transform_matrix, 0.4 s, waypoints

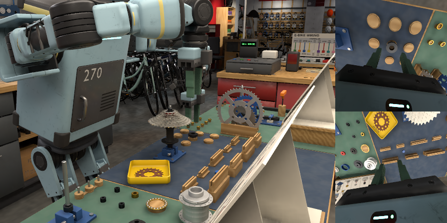R 498 -116 272, 0 0 -100, 0 100 0, 35. L 356 221 80, 0 0 -100, 12 99 0, 53. Camera 833 -931 451, -44 86 -26, 89 45 0
right matrix: -1.000 0.004 -0.001 0.498 0.004 1.000 0.003 -0.116 0.001 0.003 -1.000 0.272; gripper: 0.035
left matrix: -0.993 0.121 -0.004 0.356 0.121 0.993 0.000 0.221 0.004 -0.001 -1.000 0.080; gripper: 0.053

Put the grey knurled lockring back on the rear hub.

right matrix: -1.000 0.004 -0.001 0.498 0.004 1.000 0.004 -0.116 0.001 0.004 -1.000 0.272; gripper: 0.045
left matrix: -1.000 0.005 -0.002 0.357 0.005 1.000 -0.007 0.221 0.002 -0.007 -1.000 0.045; gripper: 0.050
